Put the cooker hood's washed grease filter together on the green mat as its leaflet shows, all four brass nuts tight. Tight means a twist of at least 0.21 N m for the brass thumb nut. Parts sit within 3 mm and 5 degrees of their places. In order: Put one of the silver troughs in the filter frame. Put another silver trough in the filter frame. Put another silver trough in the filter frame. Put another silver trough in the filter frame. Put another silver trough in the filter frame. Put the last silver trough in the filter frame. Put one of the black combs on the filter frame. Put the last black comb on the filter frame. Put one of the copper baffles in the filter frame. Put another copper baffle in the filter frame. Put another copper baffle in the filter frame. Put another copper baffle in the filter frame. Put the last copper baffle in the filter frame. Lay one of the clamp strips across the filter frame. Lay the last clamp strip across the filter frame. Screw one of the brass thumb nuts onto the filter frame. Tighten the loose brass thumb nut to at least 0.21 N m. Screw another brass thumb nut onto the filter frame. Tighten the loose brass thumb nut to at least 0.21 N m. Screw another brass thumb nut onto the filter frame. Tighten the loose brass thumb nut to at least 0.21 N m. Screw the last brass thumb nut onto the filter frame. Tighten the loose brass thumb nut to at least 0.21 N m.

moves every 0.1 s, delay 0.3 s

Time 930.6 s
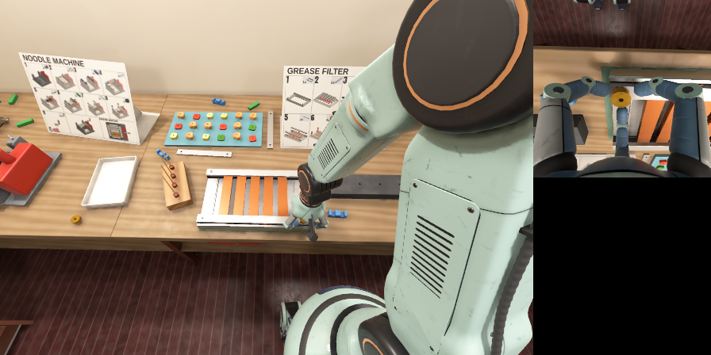C557 R528661320499600500407499538037t500474632i523513633m477513632e540517293 E500557

R500500500500445500500
R500500500501445500500
R500500500501446500500
R500500500500446500500
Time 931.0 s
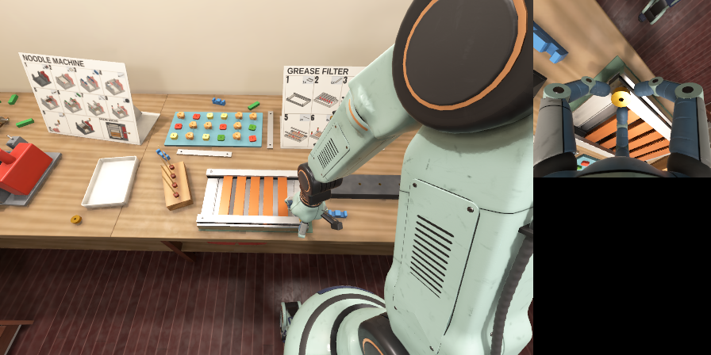C557 R528661320499600500408499460037t500474632i523513633m477513632e540517293 E500557

R500500500500445500500
R500500500500449500500
R500500500500468500500
hold
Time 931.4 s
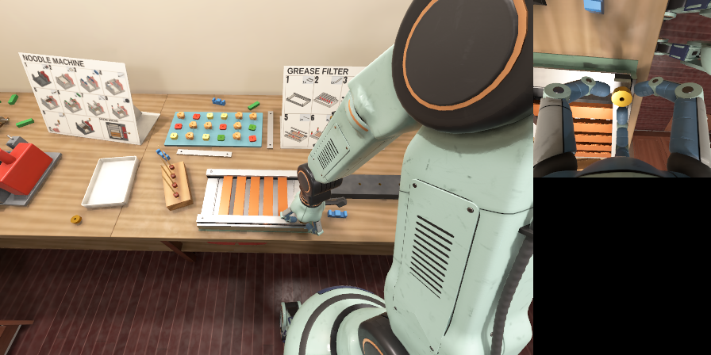C557 R528661320500600500457500410037t500474632i523513633m477513632e540517293 E500557

hold
hold
Rt500505500i496498500m504498500
hold
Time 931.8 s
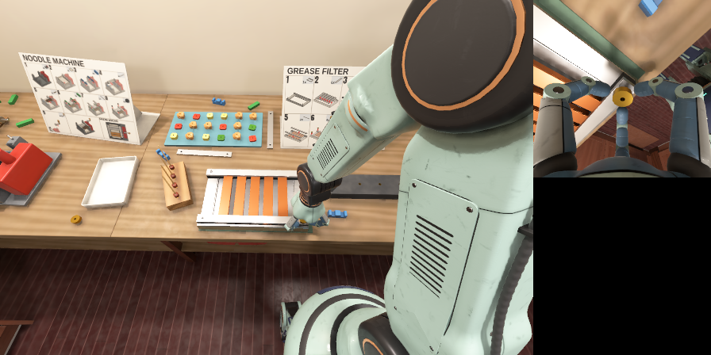C557 R528661320500600500516500401037t500474632i523513633m477513632e540517293 E500557

Rt500505500i496498500m504498501
Rt500503500i496498500m504498500
Rt500503500i496498500m504497500
Rt500501500i499500500m501499500
Rt500504496i492495494m507495495
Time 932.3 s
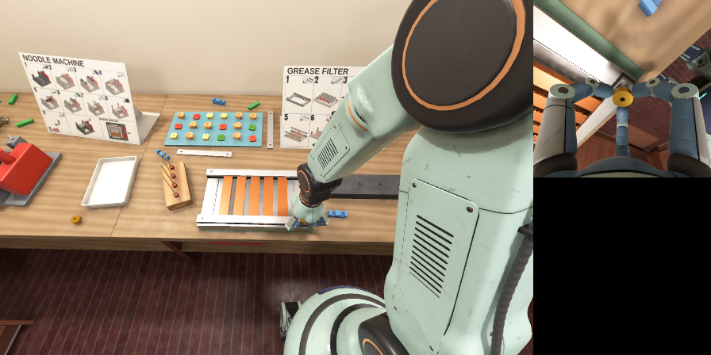C557 R528661320500600500515500401029t500478632i520511633m481512632e540517293 E500557

Rt500509493i486491489m513492490
Rt500511492i482489486m516491487
Rt500510494i484491489m514492490
R500499501500512500500t500509495i486491490m513492491
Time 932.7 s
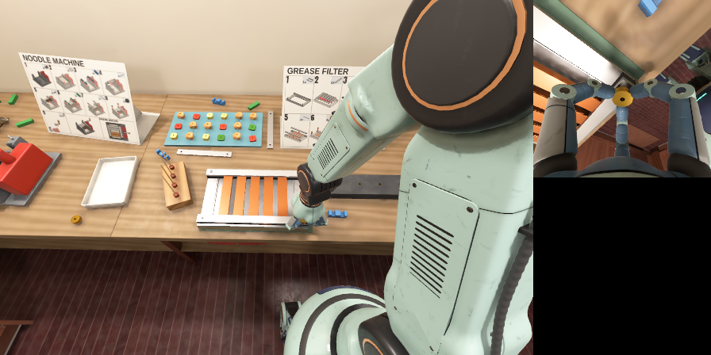C557 R528661320500600500515500401022t500481632i517510632m484509631e540517293 E500557

R500499501500534500500t500510494i485490489m514492490
R500499501500549500500t500509495i487491491m512492492
R500499500500554500500t500509494i485491489m513492490
R500499500500555500500t500510493m514491489
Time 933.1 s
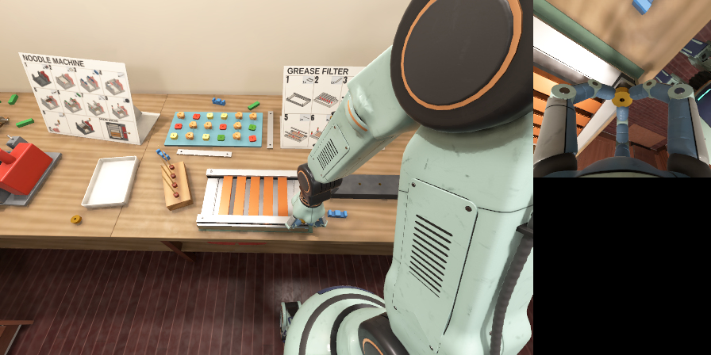C557 R528662320500600500501500400021t500481631i516510631m485509631e540517293 E500557

R500499500500556500500
R500499500500556500500t500510494m513491490
R500499500499555500500
R500499499499555500500t500509494i486491490m512492491
